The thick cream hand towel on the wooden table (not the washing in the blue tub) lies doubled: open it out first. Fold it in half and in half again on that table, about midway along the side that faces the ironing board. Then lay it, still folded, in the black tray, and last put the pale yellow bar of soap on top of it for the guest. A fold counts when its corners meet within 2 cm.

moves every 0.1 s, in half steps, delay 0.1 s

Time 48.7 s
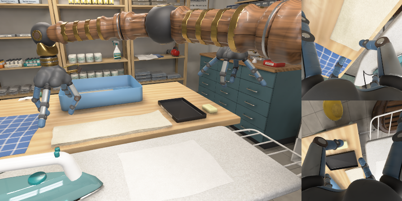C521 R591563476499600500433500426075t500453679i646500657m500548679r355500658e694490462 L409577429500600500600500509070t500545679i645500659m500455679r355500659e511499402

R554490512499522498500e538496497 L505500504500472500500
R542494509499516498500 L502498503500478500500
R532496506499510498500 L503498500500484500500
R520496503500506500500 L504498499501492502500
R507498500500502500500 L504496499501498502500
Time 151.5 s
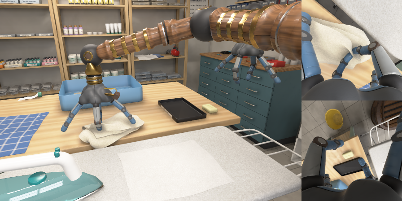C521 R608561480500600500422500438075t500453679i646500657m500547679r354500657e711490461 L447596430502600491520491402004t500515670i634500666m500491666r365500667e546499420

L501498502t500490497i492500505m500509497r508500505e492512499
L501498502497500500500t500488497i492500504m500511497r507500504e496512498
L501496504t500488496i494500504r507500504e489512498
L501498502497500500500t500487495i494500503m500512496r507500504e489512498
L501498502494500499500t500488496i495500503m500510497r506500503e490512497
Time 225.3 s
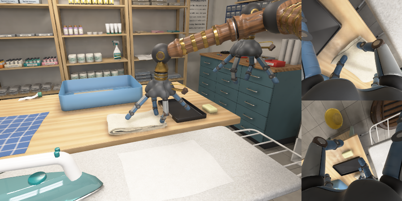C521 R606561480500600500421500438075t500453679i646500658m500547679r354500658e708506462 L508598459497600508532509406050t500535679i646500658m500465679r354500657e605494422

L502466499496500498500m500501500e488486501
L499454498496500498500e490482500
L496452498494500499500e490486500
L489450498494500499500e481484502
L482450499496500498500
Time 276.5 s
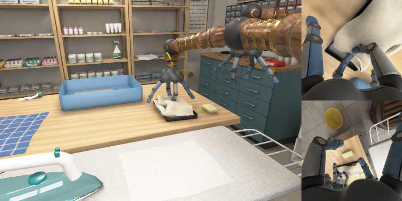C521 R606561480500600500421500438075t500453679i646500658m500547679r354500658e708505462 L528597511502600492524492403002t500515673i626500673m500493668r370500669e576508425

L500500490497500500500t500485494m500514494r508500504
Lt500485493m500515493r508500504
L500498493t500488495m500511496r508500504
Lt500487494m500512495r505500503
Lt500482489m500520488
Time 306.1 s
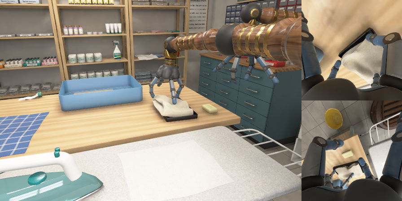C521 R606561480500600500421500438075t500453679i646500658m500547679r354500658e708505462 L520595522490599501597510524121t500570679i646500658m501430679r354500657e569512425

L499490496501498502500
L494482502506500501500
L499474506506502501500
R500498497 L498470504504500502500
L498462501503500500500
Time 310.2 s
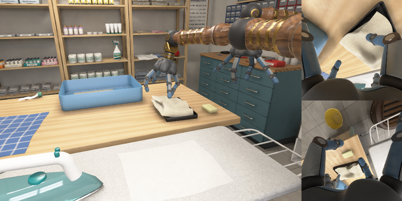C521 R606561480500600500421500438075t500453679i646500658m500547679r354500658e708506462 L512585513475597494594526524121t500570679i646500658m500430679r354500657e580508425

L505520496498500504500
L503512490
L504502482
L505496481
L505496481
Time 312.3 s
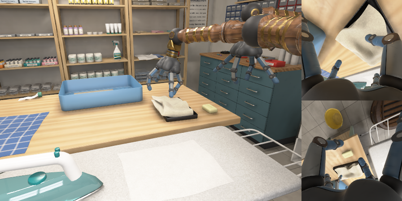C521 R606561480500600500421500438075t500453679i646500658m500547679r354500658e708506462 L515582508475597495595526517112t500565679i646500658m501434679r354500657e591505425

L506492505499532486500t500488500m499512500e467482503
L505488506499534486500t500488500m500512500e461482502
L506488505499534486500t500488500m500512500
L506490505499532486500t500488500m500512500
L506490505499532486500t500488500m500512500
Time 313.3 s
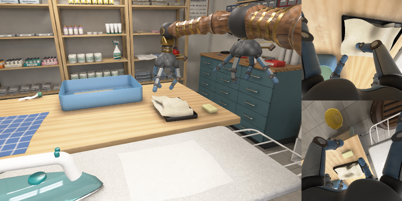C521 R606561480500600500421500438075t500453679i646500658m500547679r354500658e708506462 L520578514497600500589502454042t500530679i646500658m500469679r354500657e579497425

L506504505503534498500t500493498i498500502m500507497r503500503e477506500
L506506505503534500500t500499500i499500500m500502500r500500501e484506499
L505506504504534502500e492506499
L508508504505536504500i502500498r499500499
L508506504504536505500
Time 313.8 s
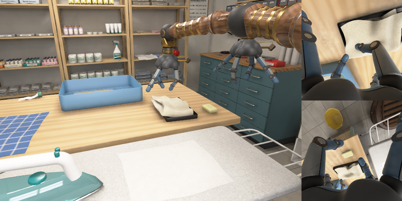C521 R606561480500600500421500438075t500453679i646500658m500547679r354500658e708505462 L521580516498600504568504427037t500528679i641500662m500472679r355500658e578497425

L506506505502534503500i505500496
L505508504504534502500i505500496
L504508505504536502500i503500497r498500498
L505506504504534502500i501500499
L505506504504530502500
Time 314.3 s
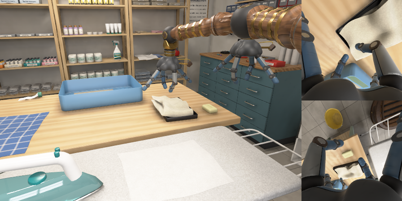C521 R606561480500600500421500438075t500453679i646500658m500547679r354500658e708506462 L523582519498600507539508408038t500528679i645500658m500471679r356500659e581498425

L505504504504526502500i502500498e487504500
L503502500502516503500
hold
L501498494500500500500
hold
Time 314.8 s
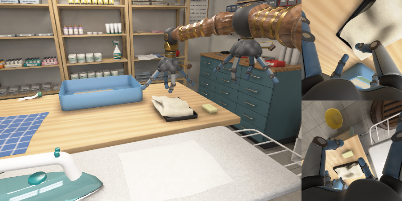C521 R606561480500600500421500438075t500453679i646500658m500547679r354500658e708506462 L524583520497599510524510403038t500528679i644500659m500471679r356500659e582497425

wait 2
L492514496
L485530496
L485532496
L492526496
L496524495
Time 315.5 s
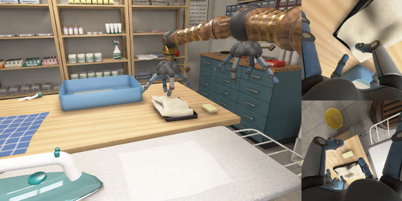C521 R606561480500600500421500438075t500453679i646500658m500547679r354500658e708506462 L522589520497600509524510403038t500528679i644500659m500471679r356500659e579500425

L499522496
L499522496
L501520494t500498500i502500498m500502500r498500498
L500512493t500497498i501500499m500505498r499500499
L501502492503500500500t500498500i502500498m500502500r498500498
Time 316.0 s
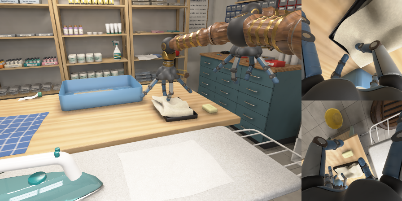C521 R606561480500600500421500438075t500453679i646500658m500547679r354500658e708506462 L521595520497600509524510403037t500528679i644500659m500472679r356500659e579505425

L503498490t500498499m500504498
L503498490503500500500t500491496i499500500m500513494r501500500
L501498492504500502500t500484492i496500503m500524487r504500503
L501498492504500502500t500482490i493500505m500526484r507500505e501498502
L500498490504500502500t500487493i494500505m500518489r506500505e498492501
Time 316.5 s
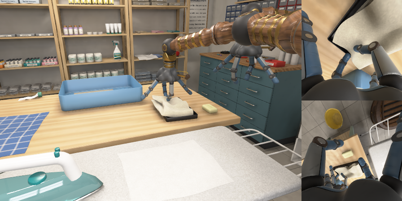C521 R606561480500600500421500438075t500453679i646500658m500547679r354500658e708506462 L522596518497599512524512404013t500518674i639500664m500485673r361500664e583503425

L500498490506500501500i496500503r504500503e501496502
L503496490506500501500i498500501r502500501e508504501
L501496492504500502500t500491495i498500501m500513492r502500501
L498500491t500489495i498500501m500514492r502500501
L499500496t500488494i495500503m500515492r505500503
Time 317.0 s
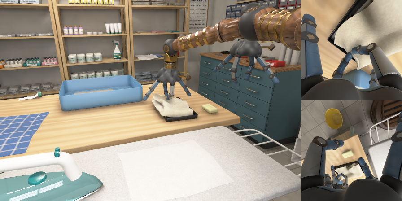C521 R606561480500600500421500438075t500453679i646500658m500547679r354500658e708505462 L522596517496599516524517404002t500513673i630500670m500492670r370500670e588500425

Li494500503m501516491r506500503
Lt500487493m501517490
Lt500486492i496500502m501518489r504500502
Li495500503m501518488r505500503
Lt500486491i494500503m501519487r506500503
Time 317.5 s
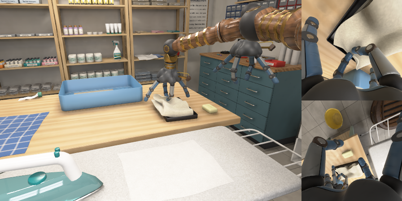C521 R606561480500600500421500438075t500453679i646500658m500547679r354500658e708506462 L522596517496599516524517404002t500512675i623500674m499491673r377500674e588500425

Li496500502r504500502
hold
Li498500500r502500500
hold
Li498500501r502500501
L499496496
L501488492
L504482489i499500500r501500500
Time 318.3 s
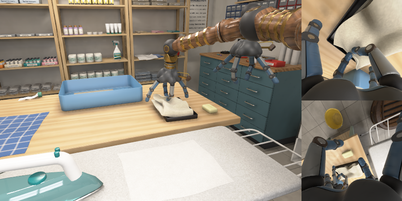C521 R606561480500600500421500438075t500453679i646500658m500547679r354500658e708506462 L522596517496599516524517404002t500512675i617500677m499491673r384500677e588500425

L506480488
L506482485
L507490482t500486491
L508498484
L507504490
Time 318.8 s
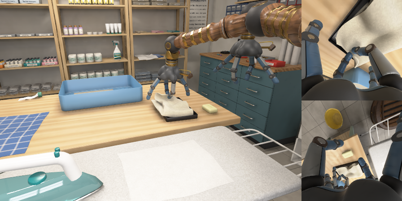C521 R606561480500600500421500438075t500453679i646500658m500547679r354500658e708505462 L524592514496599517524517404002t500512675i615500677m499491673r385500677e593496424

L504506492
L502510496
L499512498
L499508498
hold
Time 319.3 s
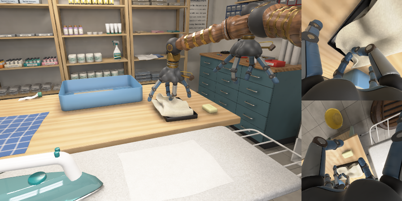C521 R606561480500600500421500438075t500453679i646500658m500547679r354500658e708506462 L525595513496599516524517404002t500512675i615500677m499491673r385500677e595497424

hold
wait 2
L502500499
L504500499e488504501
L506500498
L506498498
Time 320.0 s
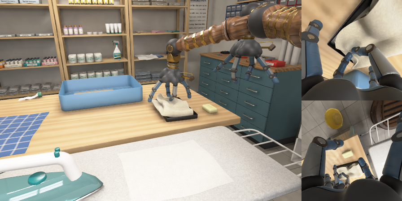C521 R606561480500600500421500438075t500453679i646500658m500547679r354500658e708506462 L526595513496599516524517404002t500512675i615500677m499491673r385500677e594497424

L506500498
L504500499
hold
L500500497
hold
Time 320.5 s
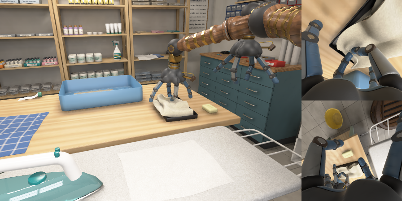C521 R606561480500600500421500438075t500453679i646500658m500547679r354500658e708506462 L527596513496599516524517404002t500512675i615500677m498491673r385500677e595497424

hold
L498498501
L498498504t500495495i508500496m502509493r492500496
L499498506t500510501i517500491m502490501r483500491
L499498506t500521504i526500484m501476506r474500484
L496498505t500523505i518500489m501473507r482500489
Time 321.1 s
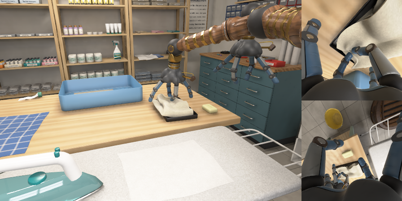C521 R606561480500600500421500438075t500453679i646500658m500547679r354500658e708506462 L527596515496599516524517404004t500514674i622500674m499490672r378500674e594498424

L496498505i514500489m500480505r486500489
L498498504t500510502i508500493m500492502r492500493
L498498504m500498500
L499498506
L501496504502500499500
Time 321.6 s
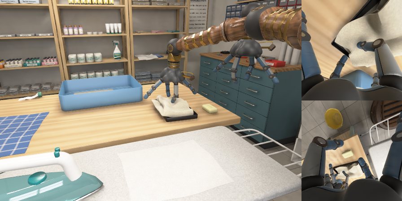C521 R606561480500600500421500438075t500453679i646500658m500547679r354500658e708506462 L527595517495599516524517404052t500536679i645500658m500465679r355500658e592499424

L498484501
L499468498
L499458498t500499500
L499454498t500497499e487484500
L499458498t500496499e486482498
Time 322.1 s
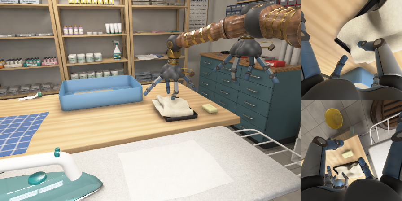C521 R606561480500600500421500438075t500453679i646500658m500547679r354500658e708506462 L527590518496599517524517404054t500538680i646500657m500465679r354500657e592497424

L499466498
L499480498
hold
hold
hold
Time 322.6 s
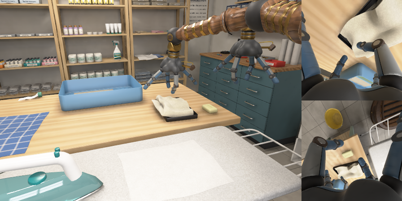C521 R606561480500600500421500438075t500453679i646500658m500547679r354500658e708506462 L527583519496599517524517404050t500535679i646500657m500465679r354500657e592493424

L522502499494498502500t500498500m500502500
L546504501487494502500t500492500m500508500
L561506501484494502500t500489500m500512500
L561506501482494503500t500489500m500512500
L561508501481492502500t500497499i499500501m500505498r501500501
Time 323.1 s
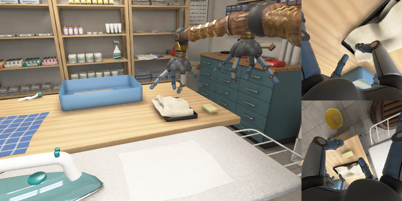C521 R606561480500600500421500438075t500453679i646500658m500547679r354500658e708506462 L537584519494600507527508404034t500526679i646500657m500473679r354500657e594496424

L556510501483492500500t500490495i496500504m500515492r504500504
L539516498488496501500t500499500i500500501m500502499r500500501
L524520499494498499500t500492497i497500503m500511496r503500503
L513526498t500489494i494500505m500516491r506500505
L508530497t500484490i491500507m500523485r509500507
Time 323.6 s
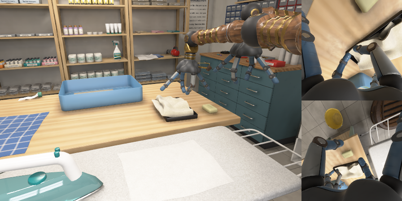C521 R606561480500600500421500438075t500453679i646500658m500547679r354500658e708506462 L548589520492600495532498405013t500517676i643500660m500485675r357500660e590505425

L505532496t500506503i505500496m500493504r495500496
L502528496t500509506i505500496m500488508r495500496e468518504
L495516494t500510507i511500490m500485510r489500490e470510503
L490502493t500501501i506500495m500498502r494500495e477510503
L487498490t500501500i505500496m500496502r495500496
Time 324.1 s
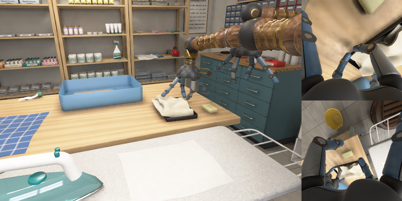C521 R606560480500600500421500438075t500453679i646500658m500547679r354500658e708505462 L549596520492600495532497405018t500520678i641500662m500482677r358500662e588508425

L486498491i505500496m500497501r495500496
L487494492i503500497r497500497
L487498490t500501501
L487498490t500501501r499500499
L486498491i503500497r497500497
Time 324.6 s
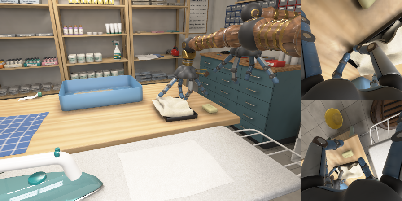C521 R606561480500600500421500438075t500453679i646500658m500547679r354500658e708506462 L545596519493600495532498405021t500520678i643500660m500480678r356500660e588508425

L486498491
L488498491
L492498493i504500496
hold
hold
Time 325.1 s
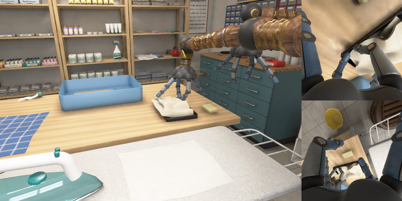C521 R606561480500600500421500438075t500453679i646500658m500547679r354500658e708506462 L542596518493600495532498405022t500521679i643500660m500479679r356500660e588508425

Li503500497
L501496494
L506486498i503500497
L513474500
L512462499
L504452495i503500497
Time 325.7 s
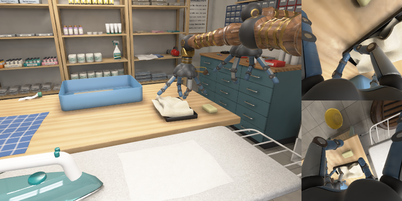C521 R606561480500600500421500438075t500453679i646500658m500547679r354500658e708506462 L544592518492600495532498405022t500521679i642500661m500479679r356500660e589506425

L495446494
L487446490e478474501
L466456478500500497500i503500497
L445466467504500495500
L429474456504500495500i503500497
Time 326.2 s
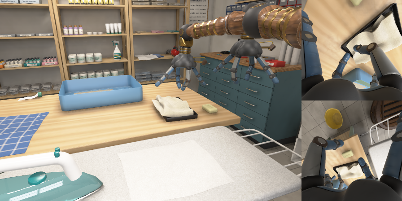C521 R606561480500600500421500438075t500453679i646500658m500547679r354500658e708505462 L540579516494600496532498405022t500521679i640500662m500479679r356500660e590498424

L423472455504500495500i503500497e470476500
L429474459504500495500i506500494e463476501
L437478463504500495500
L451484469502500496500
L465488477
